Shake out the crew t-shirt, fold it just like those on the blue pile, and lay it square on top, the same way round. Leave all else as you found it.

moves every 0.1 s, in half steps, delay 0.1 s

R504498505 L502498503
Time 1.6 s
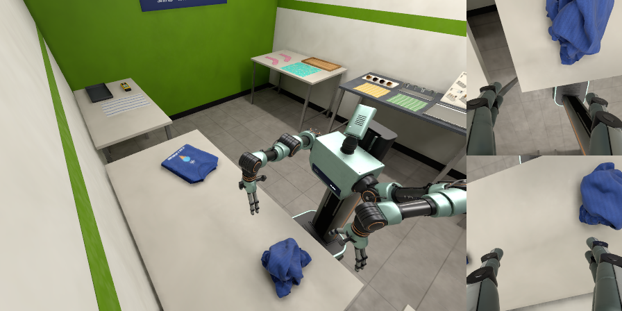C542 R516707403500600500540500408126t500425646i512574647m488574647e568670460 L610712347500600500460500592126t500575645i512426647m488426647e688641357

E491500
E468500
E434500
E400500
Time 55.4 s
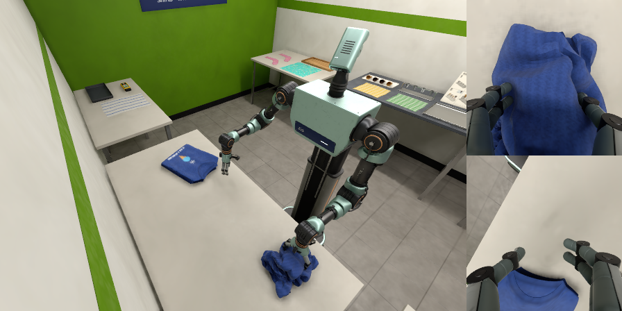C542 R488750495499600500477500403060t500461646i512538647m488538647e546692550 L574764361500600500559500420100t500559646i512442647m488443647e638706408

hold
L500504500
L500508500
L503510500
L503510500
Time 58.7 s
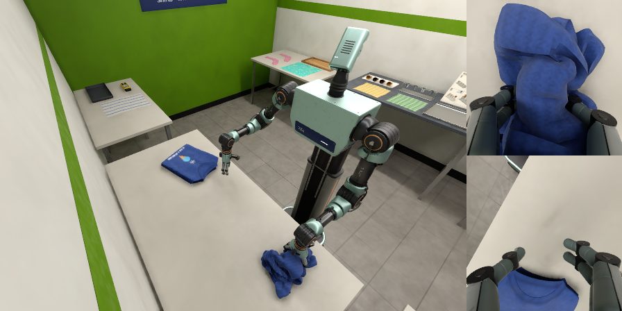C542 R488750495499600500477500403060t500461646i512538647m488538647e546692550 L573770361500600500559501420044t500527644i512466646m488466646e637706408

Lt500514502i500491501m500491501
Lt500522502i500485501m500485501
Lt500520501i500484500m500485500
Lt500516500i500486500m500486500
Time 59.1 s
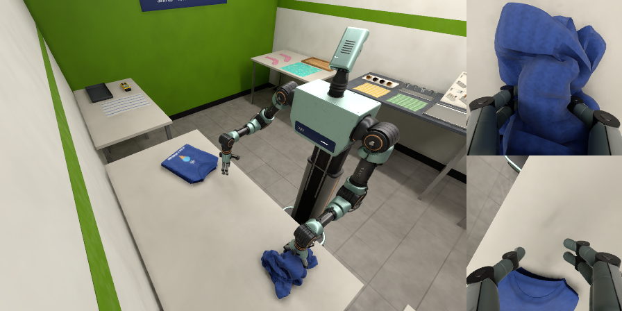C542 R488750495499600500477500403060t500461646i512538647m488538647e546692550 L574770361500600500559500420065t500541646i512460646m488460647e637706408

Lt500511500i500489500m500490500
Lt500507499i500492500m500493500
Lt500498500i500501500m500502500
Lt500485500i500511500m500510500
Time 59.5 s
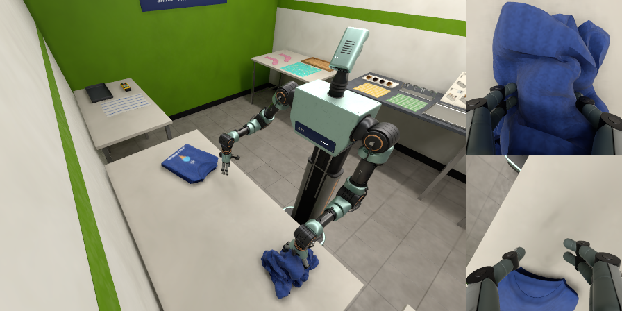C542 R488750495499600500477500403060t500461646i512538647m488538647e546692550 L574770361500600500559500420089t500554645i512448646m488448647e637706408

L503504500t500471497i500521499m500520499
L503504500t500464493i500527497m500526497
L503504500i500523497m500522497
L503504500t500480495i500521497m500521497
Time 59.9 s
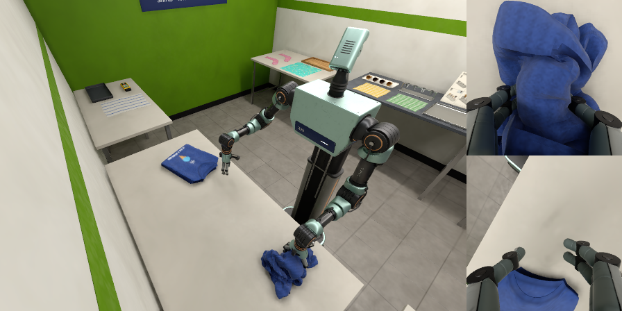C542 R488750495499600500477500403060t500461646i512538647m488538647e546692550 L573770361500600500559500420048t500530643i512464646m488464646e637706408

L503504500t500491500i500513499m500513499
Lt500498502i500506500m500507500
L503504500t500500502i500503501m500504501
Lt500500501m500503500
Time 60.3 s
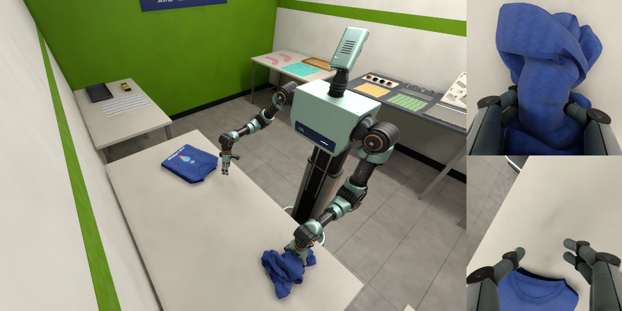C542 R488750495499600500477500403060t500461646i512538647m488538647e546692550 L573770361500600500559500420025t500519643i512477645m488476645e637706408

Lt500500501i500502501m500502500
Lt500505501i500497501m500498500
Lt500514502i500488501m500489501
Lt500520502i500483501m500484501
Lt500518501i500483501m500485501
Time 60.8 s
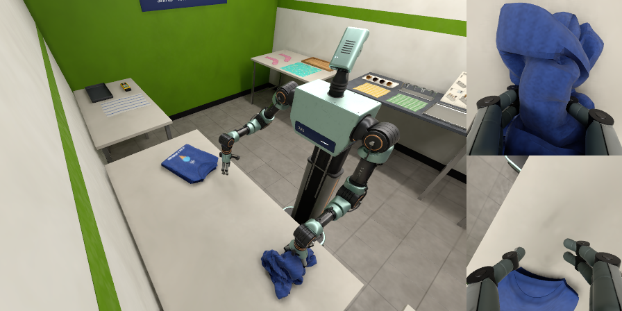C542 R488750495499600500477500403060t500461646i512538647m488538647e546692550 L573770361500600500559500420046t500532645i512470646m488468646e637706408

Lt500515500i500485500m500487500
Lt500511499i500488500m500491499
Li500490500m500493499
Lt500498500i500499501m500501500
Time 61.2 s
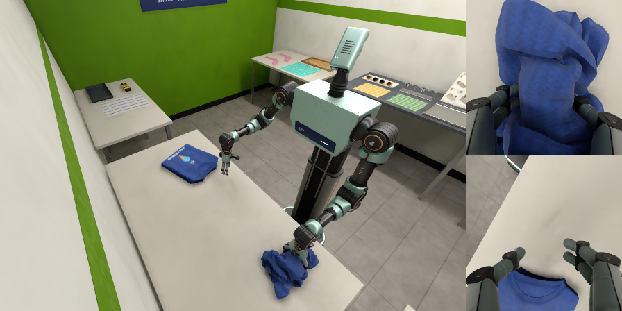C542 R488750495499600500477500403060t500461646i512538647m488538647e546692550 L573770361500600500559500420071t500545645i512458646m488457646e637706408

Lt500487500i500509500m500509500
Lt500474497i500520499m500520499
Lt500466492i500528496m500527496
Lt500470490i500527494m500526494
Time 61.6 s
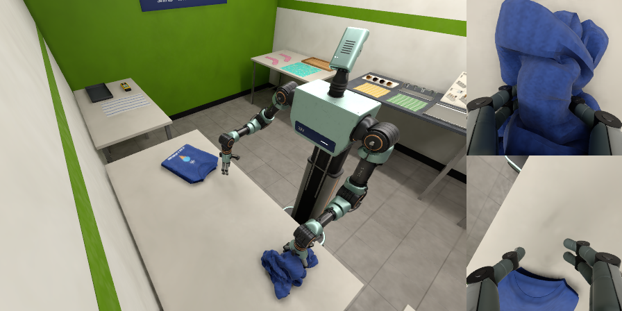C542 R488750495499600500477500403060t500461646i512538647m488538647e546692550 L573771361500600500559500420037t500525643i512471645m488470645e637706408

L504506499t500481494i500520496m500519496
Lt500493500i500511499m500511499
Lt500499502i500504501m500504501
L503504500t500501502i500503501m500502501
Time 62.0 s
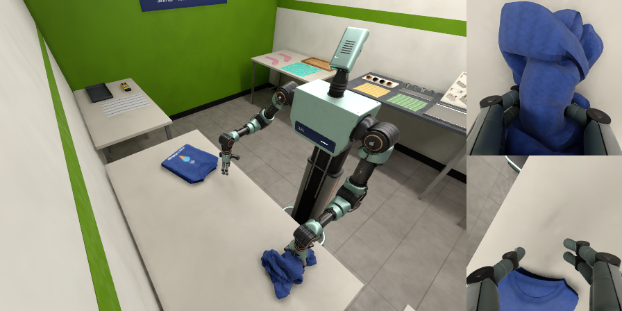C542 R488750495499600500477500403060t500461646i512538647m488538647e546692550 L573771361500600500559500420020t500518642i512481644m488480644e637706408

Lt500501502i500502501
Lt500501501i500501501m500501500
Lt500503501i500498501m500499501
Lt500508501i500492501m500494501
Lt500511501i500489501m500491501
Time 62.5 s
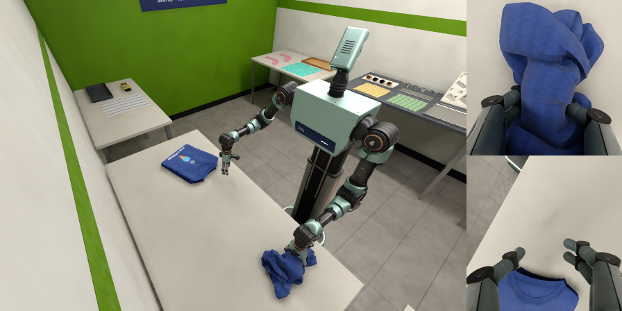C542 R488750495499600500477500403060t500461646i512538647m488538647e546692550 L573771361500600500559500420028t500523644i512479645m488477646e637706408

Lt500510502i500489502m500491501
L504504502t500508502i500490502m500492501
Lt500506502i500491502m500493501
L504506502t500505501i500492501m500494500
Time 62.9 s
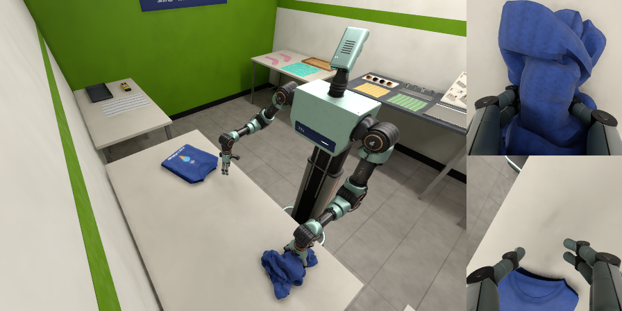C542 R488750495499600500477500403060t500461646i512538647m488538647e546692550 L573770361500600500559500420045t500532646i512471646m488470647e637706408

Lt500498500i500499501m500501500
Lt500490498i500507499m500508499
Lt500478494i500516497m500517497
L506504501t500470488i500524493m500524493
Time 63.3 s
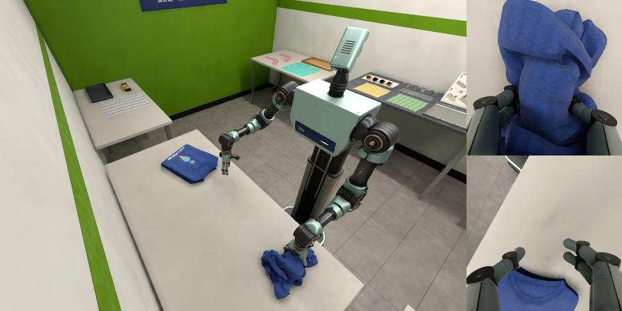C542 R488750495499600500477500403060t500461646i512538647m488538647e546692550 L573771361500600500559500420035t500526644i512474645m488473646e637706408

Lt500473489i500522493m500523493
L503502500t500483494i500516496m500516496
L503504500t500490498i500509499m500510499
Lt500496500i500505500m500505500
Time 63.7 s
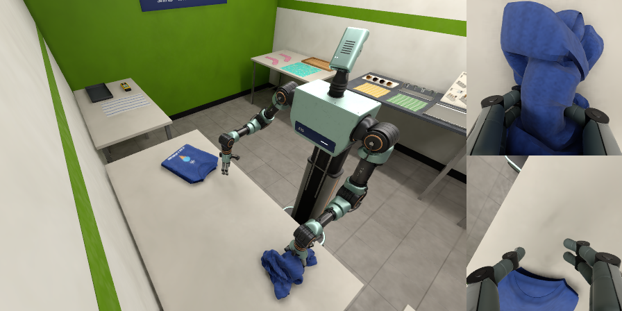C542 R488750495499600500477500403060t500461646i512538647m488538647e546692550 L573771361500600500559500420017t500516642i512483644m488482644e637706408

Lt500497500i500504500m500503500
L503506500t500498501i500502501m500502500
Lt500499500i500502501m500502500
Lm500502500
L503506500t500496499i500503500m500504499
Lt500487496i500509497m500510497
Lt500478491i500516494m500517494
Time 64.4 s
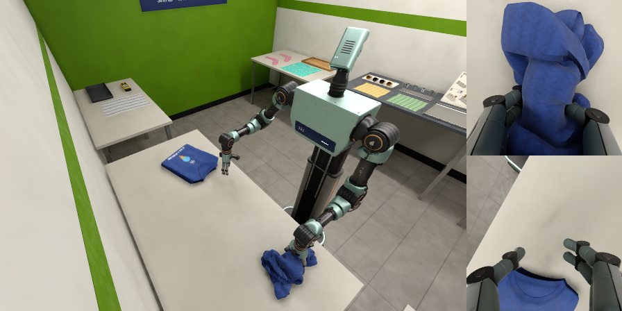C542 R488750495499600500477500403060t500461646i512538647m488538647e546692550 L573771361500600500559500420022t500520644i512482645m488481646e637706408

L503504500t500476489i500518493m500519493
Lt500476488i500519493m500520492
Lt500476488i500520493m500520492
L503506500t500475488m500520492
Li500520492
Lm500520492
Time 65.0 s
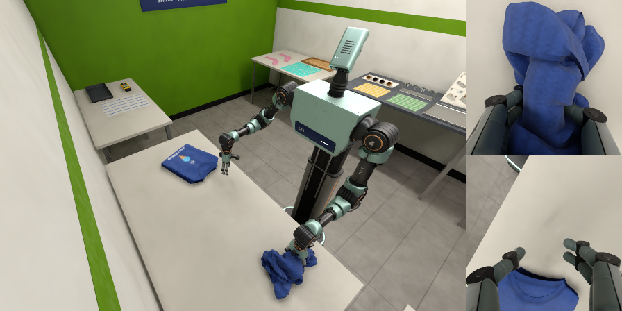C542 R488750495499600500477500403060t500461646i512538647m488538647e546692550 L573771361500600500559500420015t500516643i512484645m488483645e637706408

hold
L503504500t500475487
hold
L503506500500498500500
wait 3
L503504500
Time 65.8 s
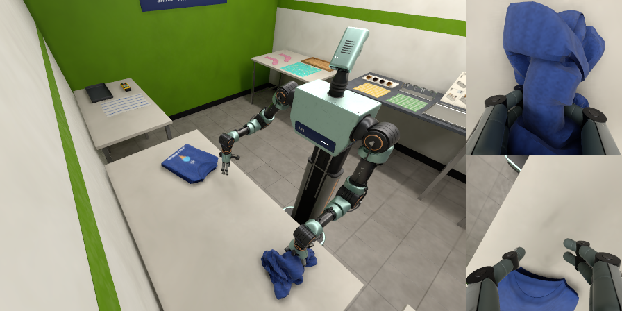C542 R488750495499600500477500403060t500461646i512538647m488538647e546692550 L573771361500600500560500420015t500516643i512484645m488483645e637706408

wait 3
L503506500
hold
hold
L500470500501500504500i500520492
L497438500502502509500
L496418498502502512500m500520492
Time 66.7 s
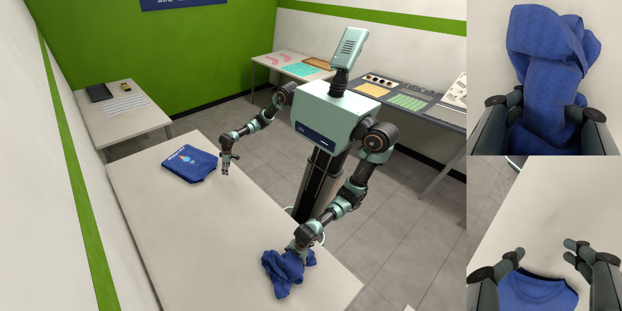C542 R488750495499600500477500403060t500461646i512538647m488538647e546692550 L573767361498600500560501420014t500515643i512484645m488484645e638706408

L497416500502500512500m500520492
L496412501502500512500
L493414501500500513500i500521492
L477420500498502520500
